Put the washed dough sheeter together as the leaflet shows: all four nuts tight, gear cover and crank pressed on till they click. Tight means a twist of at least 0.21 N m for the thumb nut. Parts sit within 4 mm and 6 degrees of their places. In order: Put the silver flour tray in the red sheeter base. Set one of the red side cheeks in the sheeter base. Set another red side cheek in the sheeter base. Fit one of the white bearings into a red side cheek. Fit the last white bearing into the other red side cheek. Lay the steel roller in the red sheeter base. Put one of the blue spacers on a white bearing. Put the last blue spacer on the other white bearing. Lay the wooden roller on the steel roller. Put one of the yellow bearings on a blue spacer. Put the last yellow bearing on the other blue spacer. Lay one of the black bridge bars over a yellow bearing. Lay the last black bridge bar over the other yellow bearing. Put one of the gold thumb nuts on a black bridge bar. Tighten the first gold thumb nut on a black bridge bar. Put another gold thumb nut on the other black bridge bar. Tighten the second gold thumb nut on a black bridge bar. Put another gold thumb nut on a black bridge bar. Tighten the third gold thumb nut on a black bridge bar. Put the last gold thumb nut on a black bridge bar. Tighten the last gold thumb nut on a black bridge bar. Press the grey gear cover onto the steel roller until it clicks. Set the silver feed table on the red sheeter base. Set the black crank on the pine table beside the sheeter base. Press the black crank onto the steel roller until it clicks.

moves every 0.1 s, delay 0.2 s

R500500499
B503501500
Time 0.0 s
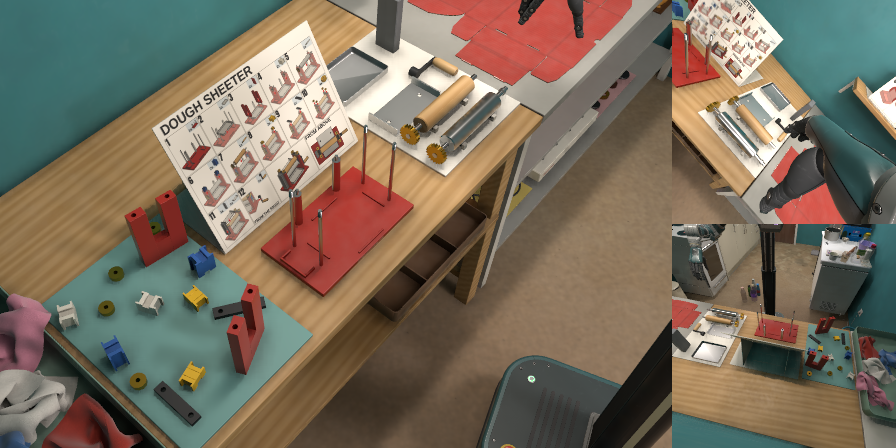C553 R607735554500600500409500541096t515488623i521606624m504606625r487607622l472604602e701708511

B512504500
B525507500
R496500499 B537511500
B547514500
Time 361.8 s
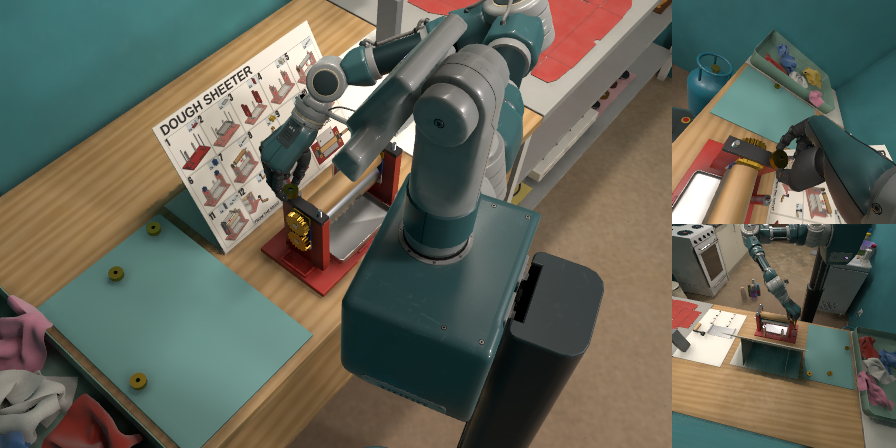C553 R476758464500600500423500437012t508529625i521565625m506545570r490542562l478541556e568678482

Rt503498500i498502500
Rt502496500i499504500
Rt500497499i502503499
Rt492499500i508501500
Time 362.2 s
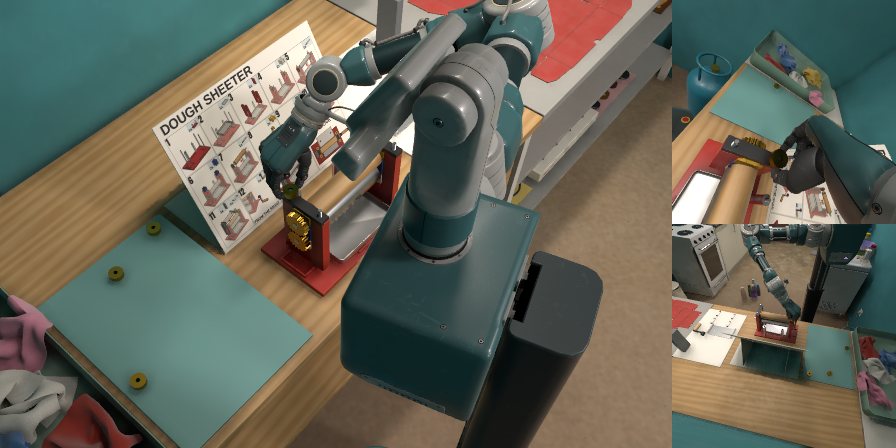C553 R476758464500600500423500437015t515526625i515567626m506545570r490542562l478541556e568678482

R500500499t485504500i514497500
Rt483508500i515492500
Rt490509500i510491500
Rt499510499i502491499
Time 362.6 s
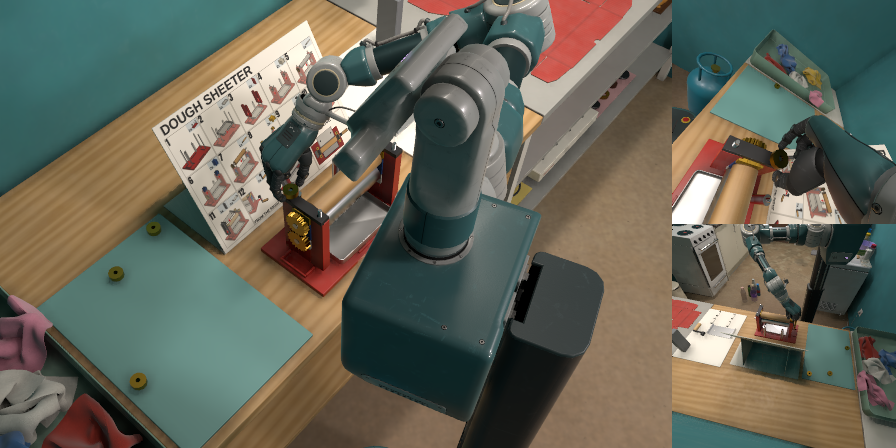C553 R476758464500600500423500437018t508524625i523570625m506545570r490542562l478541556e568678482

Rt506511499i495490498
Rt509510499i493490497
Rt509505500i494492498
Ri494493498
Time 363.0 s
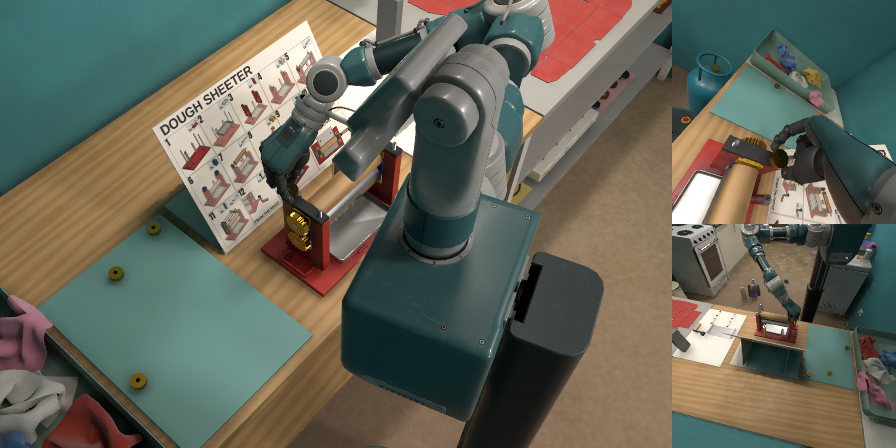C553 R476758464500600500423500437003t500535624i532560625m506545570r490542562l478541556e568678482

Rt510504499i494493497
Rt510505499i492493497
Rt511505498i492493497
Rt511506498i492492497
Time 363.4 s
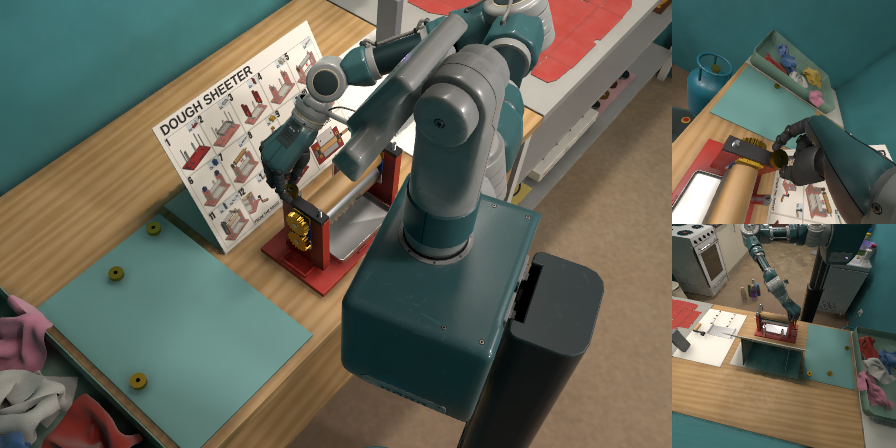C553 R476758464500600500423500437006t503533625i529562626m506545570r490542562l478541556e568678482

Rt510508497i493491497
Rt509509497i494490497
Rt507510497i497490497
Rt503498500i498501500
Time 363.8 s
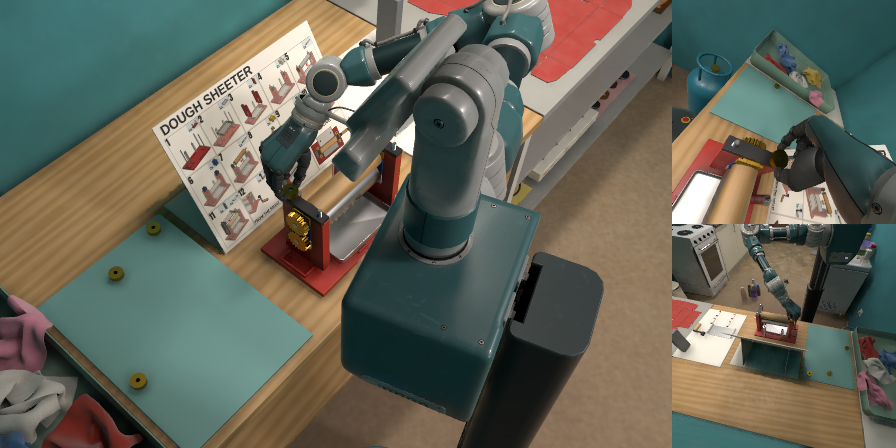C553 R476758464500600500423500437011t510529625i521566626m506545570r490542562l478541556e568678482

Rt501495500i499504500
Rt500495500i500504500
Rt494497500i505502500
Rt487502500i512498500
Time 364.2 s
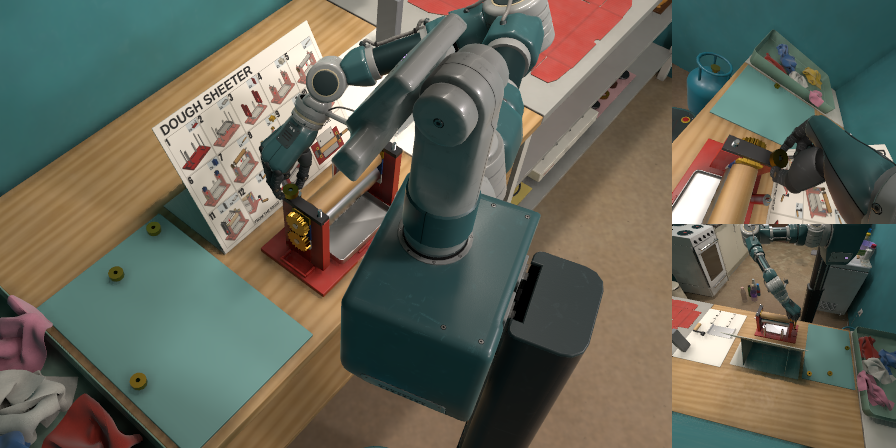C553 R476758464500600500423500437015t516526625i515568626m507545570r490542562l478541556e568678482

Rt484506500i516494500
Rt486508499i513492499
Rt495509499i505492499
Rt503510499i497491498
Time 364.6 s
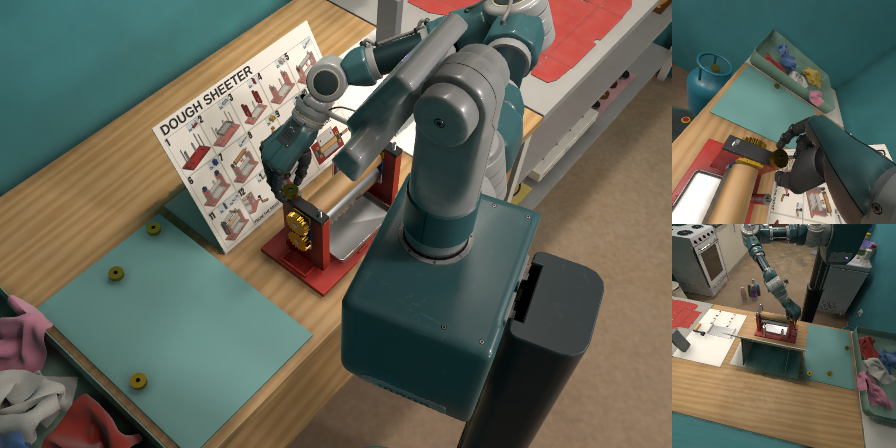C553 R476758464500600500423500437016t504526625i527568626m506545570r490542562l478541556e568678482

Rt508511500i493490498
Rt509506500
Ri495493498
Rt509504500i495493498
